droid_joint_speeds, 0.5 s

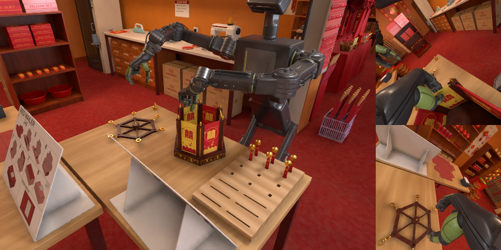R joints 125 66 -117 101 71 -76 67, 524 -401 234, 1 1 -100, 86 -51 0, 58, tips 15 11 124, 24 84 126, 6 83 125, -10 40 66, -21 39 59. L joints 89 7 -90 74 120 -60 -48, 440 -137 146, -5 -7 -100, 28 96 -8, 1, tips 15 -39 124, 22 -55 125, 4 -56 126, -10 -40 66, -22 -39 60. Torso joints 407. Base. Camera 1169 531 626, -63 -59 -50, -68 73 0

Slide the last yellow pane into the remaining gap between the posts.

[-0.52, -0.10, -0.17, -0.19, -0.37, 0.53, 0.32, 0.37, 0.000, 0.000, 0.000, 0.000, 0.000, 0.000, 0.000, 0.000, 0.000, 0.000, 0.000, 0.000, 0.000, 0.000, 0.000, 0.09, 0.01, 0.06, 0.02, 0.02, -0.07, 0.08, 0.75, -0.001, 0.029, 0.001, 0.002, -0.030, 0.001, 0.003, -0.023, -0.002, 0.000, 0.000, 0.000, 0.000, 0.000, 0.000, 0.004, 0.000, 0.000, 0.000]
